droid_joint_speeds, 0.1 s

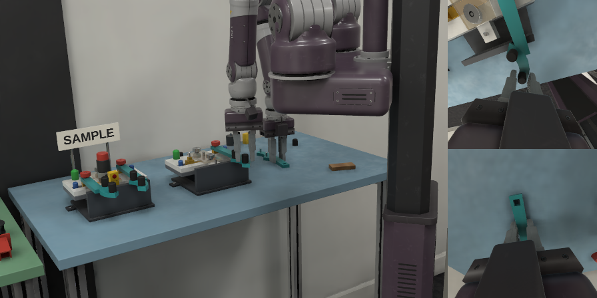R joints 37 55 38 104 -1 -18 -164, 255 -334 15, 1 0 -100, 79 62 1, 21. L joints -51 29 55 85 0 11 -19, 268 -64 100, 0 0 -100, -94 -35 0, 26. Torso joints 898. Base. Camera -185 1296 527, 34 -90 -27, -94 -34 -5

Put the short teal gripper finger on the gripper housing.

[0.00, 0.00, 0.00, 0.00, 0.00, 0.00, 0.00, 1.00, -0.02, -0.07, -0.01, 0.05, 0.00, 0.03, 0.02, 0.73, 0.000, 0.000, 0.000, 0.00]
